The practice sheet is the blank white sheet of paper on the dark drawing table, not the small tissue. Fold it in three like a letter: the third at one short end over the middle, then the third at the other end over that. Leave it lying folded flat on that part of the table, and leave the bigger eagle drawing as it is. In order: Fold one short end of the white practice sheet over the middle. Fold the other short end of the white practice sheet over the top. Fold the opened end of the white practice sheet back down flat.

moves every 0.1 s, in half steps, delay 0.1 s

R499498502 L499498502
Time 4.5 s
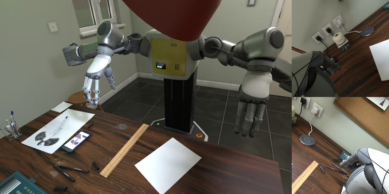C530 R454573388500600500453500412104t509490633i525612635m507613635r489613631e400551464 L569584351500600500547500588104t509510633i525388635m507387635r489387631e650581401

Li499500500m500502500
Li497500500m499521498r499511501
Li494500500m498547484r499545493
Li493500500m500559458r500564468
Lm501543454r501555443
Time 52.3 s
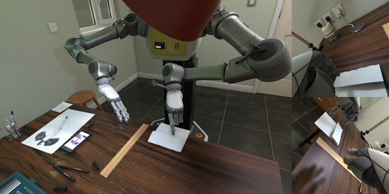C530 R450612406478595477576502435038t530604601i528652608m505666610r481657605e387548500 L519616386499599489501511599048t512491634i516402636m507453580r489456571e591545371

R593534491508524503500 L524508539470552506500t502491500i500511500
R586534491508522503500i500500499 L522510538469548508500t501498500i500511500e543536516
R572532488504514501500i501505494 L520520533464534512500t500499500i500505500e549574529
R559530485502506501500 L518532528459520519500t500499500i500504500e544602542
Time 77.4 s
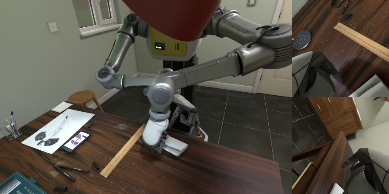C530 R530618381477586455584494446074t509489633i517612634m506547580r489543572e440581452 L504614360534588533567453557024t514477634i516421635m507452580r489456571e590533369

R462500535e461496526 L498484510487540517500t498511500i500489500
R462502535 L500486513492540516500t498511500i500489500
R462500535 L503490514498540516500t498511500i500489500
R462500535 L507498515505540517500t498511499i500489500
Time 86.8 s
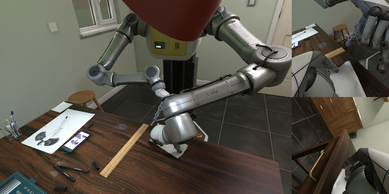C530 R515618394477586455584495446074t509489633i517612634m506547580r489543572e425582464 L512627372522594526579499438073t509511633i517391635m507452580r489456571e593550373

Lt500496501i500507502
hold
hold
Li500506501
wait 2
Lt501495501i500505501
Li500505501
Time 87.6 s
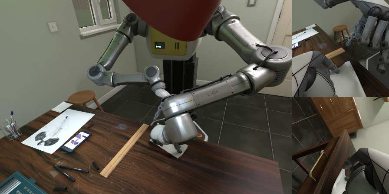C530 R515618394477586455584495446074t509489633i517612634m506547580r489543572e425582464 L512627372521594526579499438072t509511633i517394636m507452580r489456571e593550373

Li500506501
Lt501494502
Li499507501
R501500498 Lt501493502
R510502478500510500500 Lt501493502
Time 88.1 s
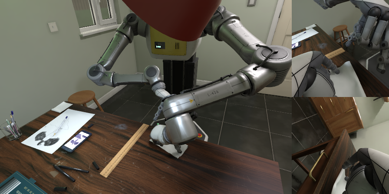C530 R515618394477586455584495446074t509489633i517612634m506547580r489543572e425582464 L512627372521594526579499438072t509511632i517395636m507452580r489456571e593550373

R520506452500522500500 Lt501492502i499507502
R527512439500526500500
R526514441500526500500 Lt501493501
R518518458497520501500 Lt501494501
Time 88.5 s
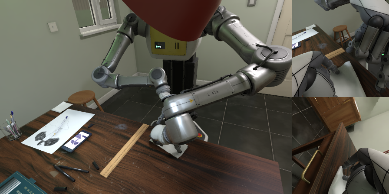C530 R518620386472587459577495436074t509489633i517612634m506547580r489543572e434584459 L512627372521594526579500438071t509511633i517395636m507452580r489456571e593550373

R509524476497512501500e531510490 Lt501495501i499505501
R503526491 Li499504500
R501524498 Li499503500
R499522502 Li499501500
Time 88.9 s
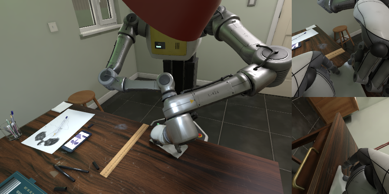C530 R521624380467586462570495429074t509489633i517612634m506547580r489543572e442587457 L512627372521594527579500438070t509510632i517396637m507452580r489456571e593550373

R499518502
R499512502t500501500 Li499502500
R497506501i501500500
R497492501 Li499501500
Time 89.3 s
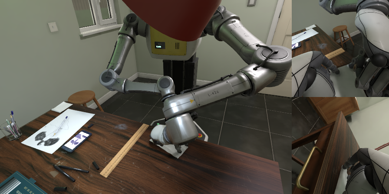C530 R521628380467586461570494429075t509489633i515612634m506547580r489543572e443589458 L512627372521594527578500438070t509510632i516395636m507452580r489456571e593550373

R501478498
R518476481
R536486466 Li499502501
R531508473
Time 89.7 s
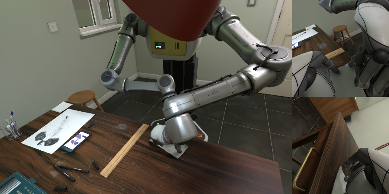C530 R522625378467586461570495429074t509490633i517612634m506547580r489543572e444587456 L512627372521594526578500438070t509510632i516395636m507452580r489456571e593550373

R512526490
R499522502 Li499502500
Li499500500
R499490502e496492494 Li499499499
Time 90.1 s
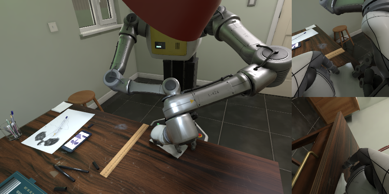C530 R526628374467586462570495429073t509490633i517612634m506547580r489543572e449588454 L512627372521594527578500438070t509510633i516395636m507452580r489456571e593550373

R503478499e496488488 Li499498499
R517476483e516486480 Li499497499
R535486468e540486472 Li499495498
R531508473 Li499494498
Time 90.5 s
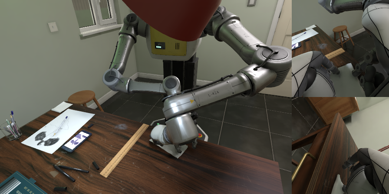C530 R528625373467586461570495429073t509490633i517612634m506547580r489543572e450586452 L512627372521594527578500438070t509510633i516396636m507452580r489456571e593550373

R512524490 Li499493497
R497522501 Li499492497
R497508503 Li499491497
R499490502 Li499490496
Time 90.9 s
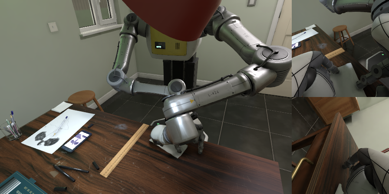C530 R532628369467586462570495429074t509490633i517612634m506547580r489543572e455586450 L512627371521594526578500438070t509509633i516394636m507452580r489456571e593550373

R503478499
R519476483 Li500494497
R536486466
R529508472
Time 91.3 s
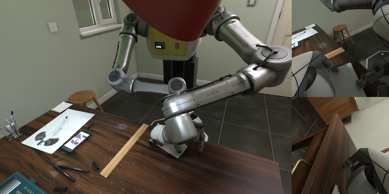C530 R533625368467586461570495429073t509490633i517612634m506547580r489543572e456585449 L512627372522594526579499438072t509509633i516388634m507452580r489456571e593550373

R512524490 Li500494498
R499522502
R499508504
R499488504 Li500502501
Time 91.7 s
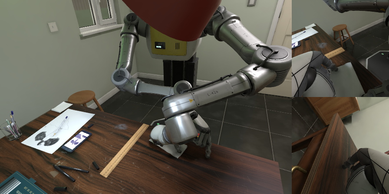C530 R537628364467586462570495429074t509490633i517612634m506547580r489543572e462585447 L512627371522594526579499438074t509509633i516384633m507452580r489456571e593550372

R501476503e495488492 Li500504502
R499478502e495488492 Li500505502
R499490502
hold
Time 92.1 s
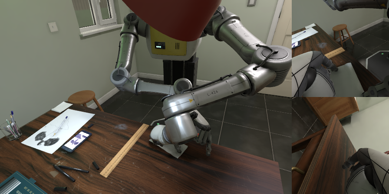C530 R537625364467586461570495429074t509490633i517612634m506547580r489543572e461583446 L512627371522594526579498438073t509509633i516387634m507452580r489456571e593550372

hold
Li501501501
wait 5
Li499502500
hold
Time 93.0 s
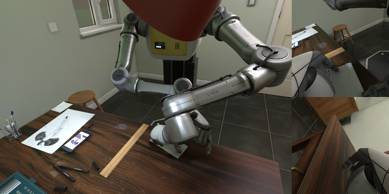C530 R537625364467586461570495429074t509490633i517612634m506547580r489543572e461583446 L512627371522594526579499438073t509509633i517387634m507452580r489456571e593550372

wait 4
Li500502501
Li500504501
Li500506502
Li500506502
Li500507502
Li500507502
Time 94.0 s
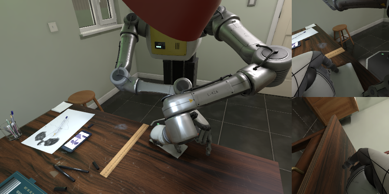C530 R537625364467586461570495429074t509490633i517612634m506547580r489543572e461583446 L512627372522594526579499438072t509509633i516390635m507452580r489456571e593550373

Li500507502
Li500507501
hold
hold
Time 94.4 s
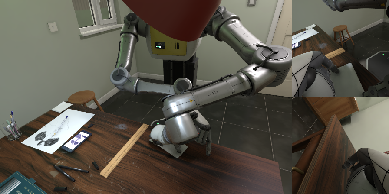C530 R537625364467586461570495429074t509490633i517612634m506547580r489543572e461583446 L512627372521594526579499438071t509509633i516392636m507452580r489456571e593550373

Li500504501
Li500504501
Li500505501
hold
Li500505501
Li500506501
R492484523 L503496503
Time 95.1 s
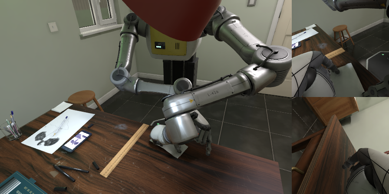C530 R537625364467586461570495429074t509490633i517612634m506547580r489543572e461583446 L512627372521594526579499438070t509509633i517395636m507452580r489456571e593550373

R480460561 L504480500
R458450585503502499500 L510464491499496502500i499505501
R432456586505504498500e420504532 L520454480497490503500t500502500i500494499
R412470578508504496500e408498541 L537456463495484502500t500504500i500489498e545466499
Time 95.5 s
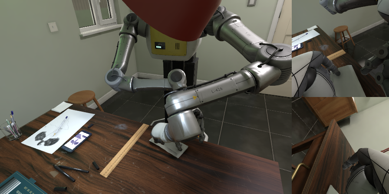C530 R532617376468587462570494429073t509490633i517612634m506547580r489543572e453585450 L513622370520594526580500440063t509506634i516401637m507452580r489456571e595548372

R400480570510504495500e400496551 L550460446492480504500i500488498e552464502
R393484565510504495500e399492559 L555460437492476505500
R389484566510504495500 L558462436492476505500t500501500
R389482566510504497500 L558460436490476503500
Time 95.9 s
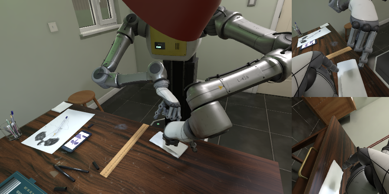C530 R511613391471590467568495427073t509490633i517612634m506547580r489543572e433584460 L523614358513596524588500453073t509510633i517390635m507452580r489456571e607540373

R390484566511504498500 L559460439490476503500
R390484566512504496500 L557460438490476505500
R390484566510504495500e407454590 L558462436490474505500e542472513
R414488554508504496500 L546470451493480502500
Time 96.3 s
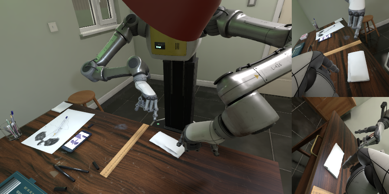C530 R488610404474593474567498425073t509490633i517612634m506547580r489543572e412580477 L535606344506598518595500469073t509510633i517390635m507452580r489456571e619534376

R455494528 L523484477
R486498508
L499500502500500500500
hold
